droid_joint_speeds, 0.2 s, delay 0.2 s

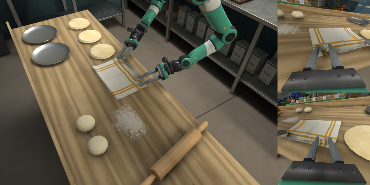R joints -22 -47 110 -28 7 -140, 202 -103 26, 84 40 -36, 34 -91 -22, 32. L joints -16 -48 110 -27 8 -140, 201 125 25, 88 -32 -36, -25 -94 22, 32. Torso joints 345. Base. Camera 665 839 825, -36 -59 -72, -85 53 0

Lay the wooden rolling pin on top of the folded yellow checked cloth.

[-0.12, -0.22, 0.33, 0.12, -0.12, -0.09, 0.55, -0.16, -0.23, 0.34, 0.28, -0.16, -0.23, 0.55, -0.003, 0.000, 0.000, 0.00]
